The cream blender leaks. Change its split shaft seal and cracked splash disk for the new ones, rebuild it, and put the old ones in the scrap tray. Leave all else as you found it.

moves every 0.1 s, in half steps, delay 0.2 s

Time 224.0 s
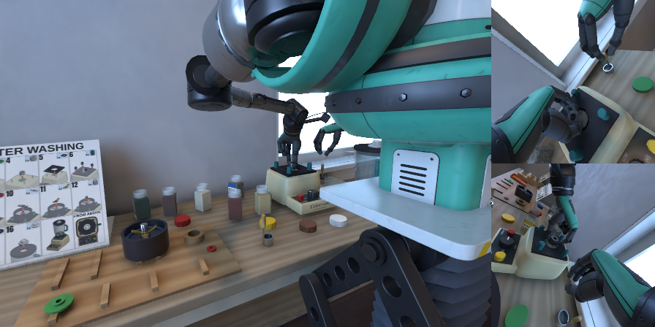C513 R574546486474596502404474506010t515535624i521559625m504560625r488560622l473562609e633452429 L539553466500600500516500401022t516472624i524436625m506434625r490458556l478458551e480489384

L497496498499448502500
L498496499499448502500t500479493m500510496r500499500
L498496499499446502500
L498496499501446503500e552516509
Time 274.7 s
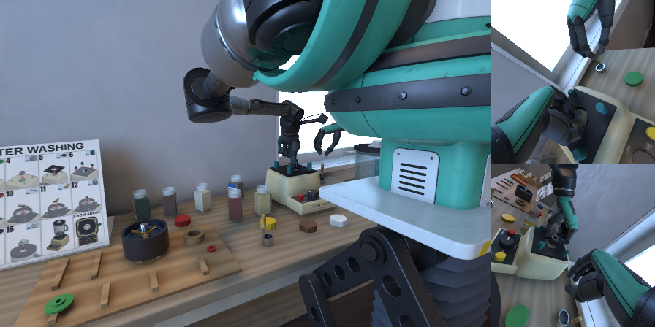C513 R573546486474596502404474506010t515535624i521559625m504560625r488560622l473562609e633452429 L539554465499600499476498403022t515479624i515427625m507457574r490460566l479461559e476494380

L500500500499554497500
L500500500498550499500
L500500500500550500500
L500500500500554500500
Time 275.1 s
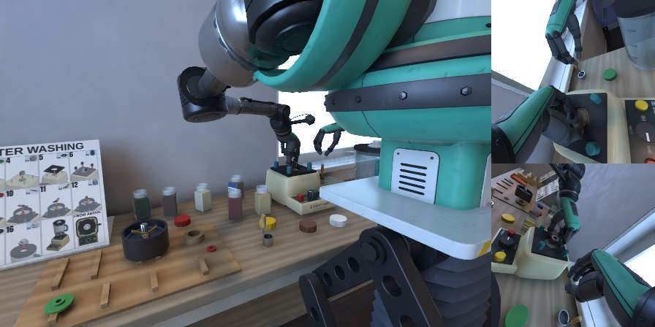C513 R573546486474596502404474506010t515535624i521559625m504560625r488560622l473562609e633452429 L539554466499600499437499422022t515479624i515427625m507457574r490460566l479461559e476494380

L500500500501560498500
L500498500500560500500
L501500498500544500500
L501498498500522500500
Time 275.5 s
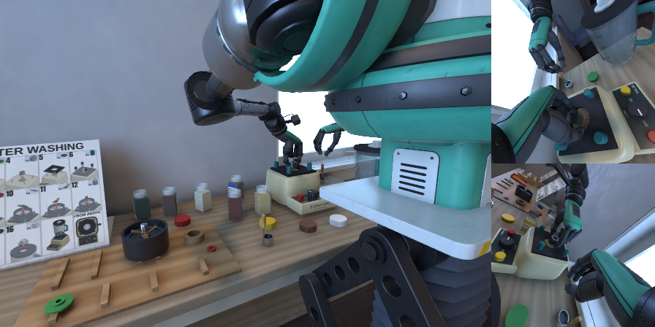C513 R573546486474596502404474506010t515535624i521559625m504560625r488560622l473562609e633452429 L538554466500600499414499448022t515479624i515427625m507457574r490460566l479461559e482496382

hold
hold
hold
hold
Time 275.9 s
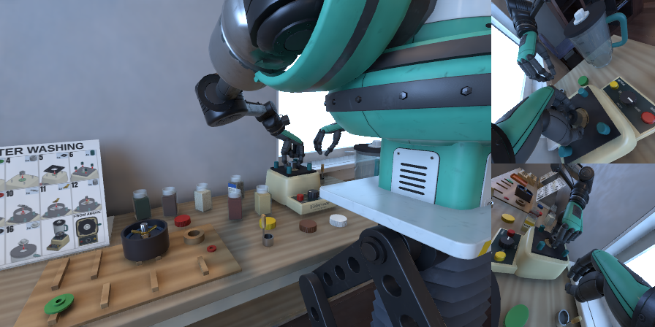C513 R573546486474596502404474506010t515535624i521559625m504560625r488560622l473562609e633452429 L539554465500600499408499461022t515479624i515427625m507457574r490460566l479461559e484496383

hold
Lt500496500i500504500
L500500500t500495500i500505500
Lt500495500i500505500
Lt500496500i500505500
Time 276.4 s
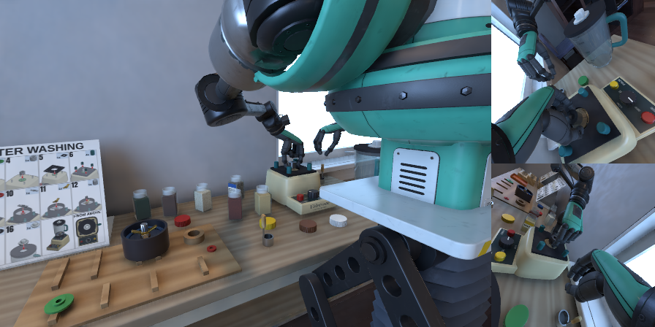C513 R573546486474596502404474506010t515535624i521559625m504560625r488560622l473562609e633452429 L538554466499600499408499461018t515476624i515430625m507457574r490460566l479461559e484496383

Lt500496500i500506500
Lt500499500i500502500
Lt500495499i501506498m500500499r500500499l500500499
Lt501491498i502510497m500500497r500500497l500500497
hold
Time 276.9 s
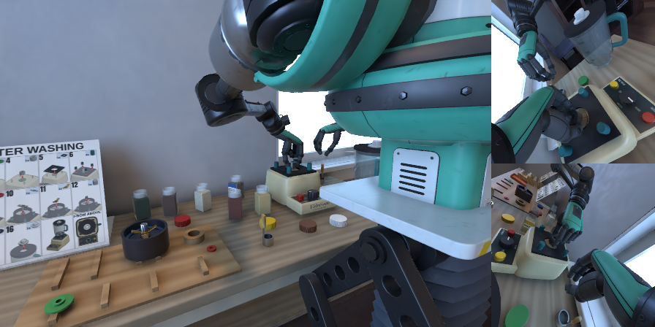C513 R573546486474596502404474506010t515535624i521559625m504560625r488560622l473562609e633452429 L539554466499600499408499461014t515474625i515433626m507457574r490460566l479461559e484496383

Lt500490497i501511497m500500497r500500497l501500497
Lm500500497r500500497
Lm500500497l501499498
Lm500500497r500500497l500500498
hold
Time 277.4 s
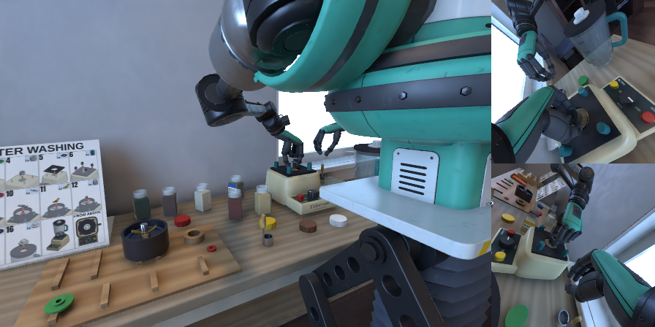C513 R573546486474596502404474506010t515535624i521559625m504560625r488560622l473562609e633452429 L539554466499600499408499461012t515473624i515434625m507457570r490460561l479461555e484496383

Lt501490498m500500497r500499497l500500498
hold
Lm500500497r500499498
Lm500499498r500499498l500499499
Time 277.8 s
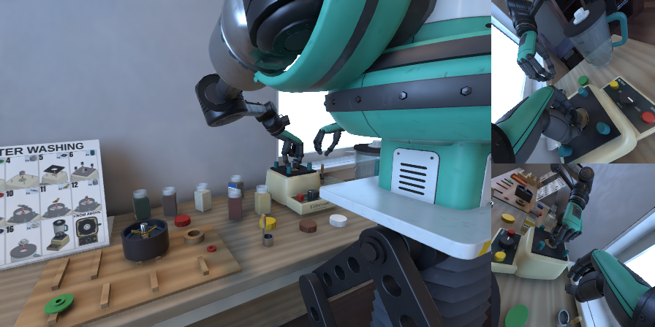C513 R573546486474596502404474506010t515535624i521559625m504560625r488560622l473562609e633452429 L539554466499600499408499461012t515473624i515434625m507457566r490459558l479460553e484496383

hold
hold
Lm500499499r499498499l500499499
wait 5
L500498500500492500500
L500498500500470500500
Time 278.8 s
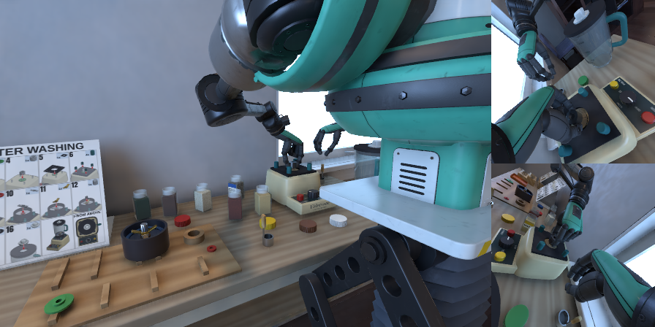C513 R573546486474596502404474506010t515535624i521559625m504560625r488560622l473562609e633452429 L538554466499600499408499461013t515473624i515434625m507455563r490457556l478459551e484496383

L498498499500450500500
L498498499500440500500
L498498499500438500500
L500498500502438501500
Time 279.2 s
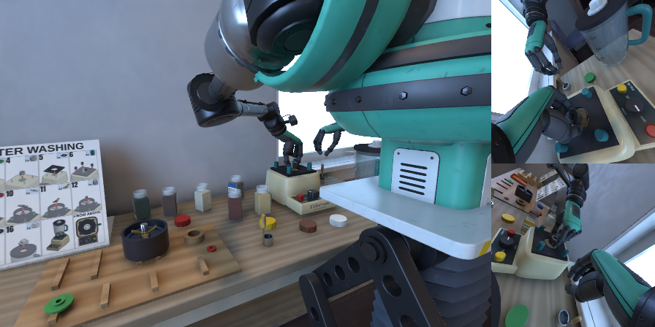C513 R573546486474596502404474506010t515535624i521559625m504560625r488560622l473562609e633452429 L539554466499600499423499437013t515473624i515434625m507455563r490457556l478459551e478496380

L500498500502438501500
L498498499500440500500
L498498499500436500500
L500498500500428500500
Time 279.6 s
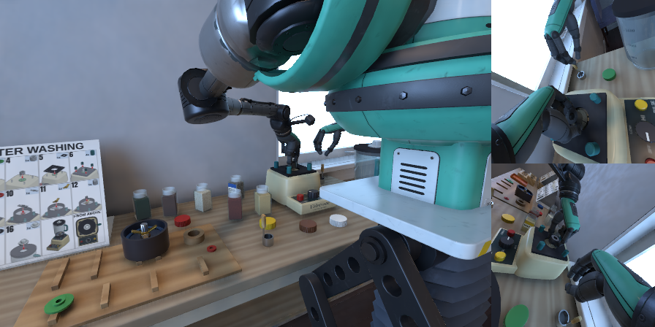C513 R573546486474596502404474506010t515535624i521559625m504560625r488560622l473562609e633452429 L539554466499600499456499410013t515473624i515434625m507455563r490457556l478459551e475494379

L500498500500422500500
L500498500500420500500
L500498500502420501500
L500498500501420503500
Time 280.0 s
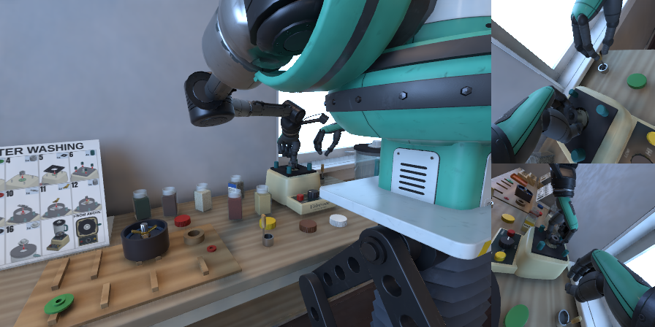C513 R573546486474596502404474506010t515535624i521559625m504560625r488560622l473562609e633452429 L539554466500600499506499400013t515473624i515434625m507455563r490457556l478459551e480497381

L502498501499420502500
L502498501499422502500
L500498500502424501500
L501498498502434501500
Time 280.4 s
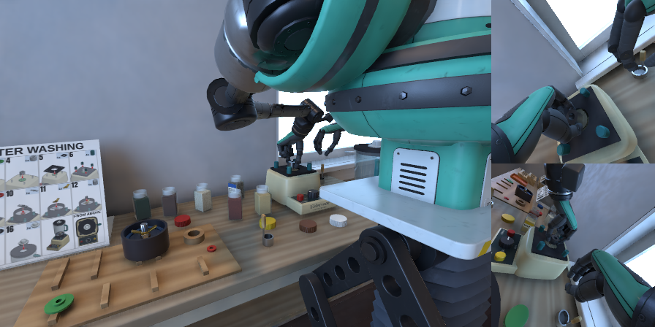C513 R573546486474596502404474506010t515535624i521559625m504560625r488560622l473562609e633452429 L539554466500600499558499419013t515473624i515435625m507455563r490457556l478459551e493499385

L501498498500462500500
L501498498499486502500
hold
hold
